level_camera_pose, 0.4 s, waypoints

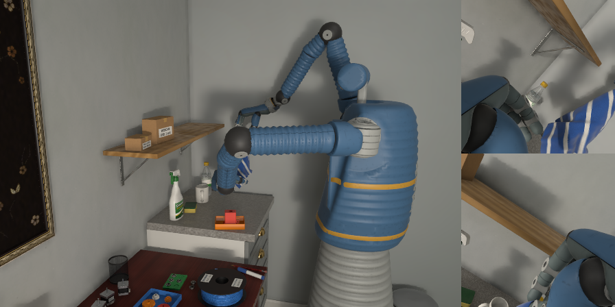R 71 352 2108, -29 95 8, -92 -30 26, 0, tips 27 67 196, 38 90 200, 7 85 198, -22 84 193. L 33 556 1908, 58 31 75, 79 0 -61, 72, tips 26 -26 198, 37 -124 199, 7 -124 200, -22 -125 194. Camera 1637, 0 21 98, 100 0 0
R518588777471595508408470526000t500500500i500500500m500500500r500500500 L508639727558531575579500439072t500500500i500500500m500500500r500500500

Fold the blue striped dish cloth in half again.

R517587777472596505405471515000t502518493i498485495m501497499
